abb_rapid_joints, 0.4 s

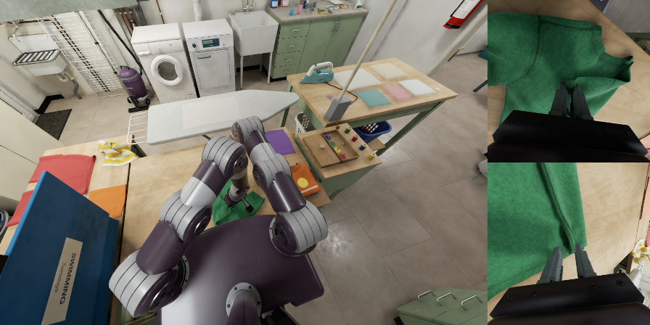R joints -7 82 -11 81 62 42 -46, 536 -1 842, 1 59 -81, 0 81 59, 27. L joints -51 69 -12 117 148 -17 -81, 295 -45 830, 2 22 -98, -28 94 20, 12. Torso joints 780. Base. Camera 11 -22 1644, 53 -16 -83, -29 -96 0
T_ROB_R: MoveAbsJ [-6.8,81.5,-10.6,81.0,62.1,41.6,-45.7], vmax, fine, tool0;
T_ROB_R: g_MoveTo 26.7;
T_ROB_L: MoveAbsJ [-50.9,69.4,-11.6,116.6,148.3,-16.9,-81.5], vmax, fine, tool0;
T_ROB_L: g_MoveTo 12.3;
Set_torso [780.4];
Set_base [0.0,0.0,0.0];

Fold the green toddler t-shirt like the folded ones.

T_ROB_R: MoveAbsJ [-6.0,79.1,-10.3,83.3,58.2,39.9,-44.8], vmax, fine, tool0;
T_ROB_R: g_MoveTo 26.6;
T_ROB_L: MoveAbsJ [-51.3,69.4,-11.7,116.0,149.4,-16.1,-82.9], vmax, fine, tool0;
T_ROB_L: g_MoveTo 15.4;
Set_base [0.1,0.0,0.0];
